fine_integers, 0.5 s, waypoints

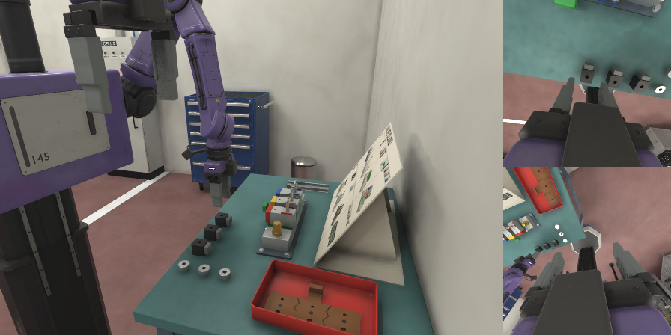R 478 -105 425, 0 0 -100, 0 -100 0, 94. L 328 275 86, 0 0 -100, 18 -98 0, 47. Base. Camera 773 -366 468, -44 82 -35, 88 47 -2
47799,-10502,42456,31413,-22,13,9400,32786,27541,8616,-31281,-2903,-33,4672,0,0,0

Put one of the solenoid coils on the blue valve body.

47819,-10521,42439,31415,-21,17,9400,32445,27463,2157,-31285,-2877,-23,4672,22,-5,-1
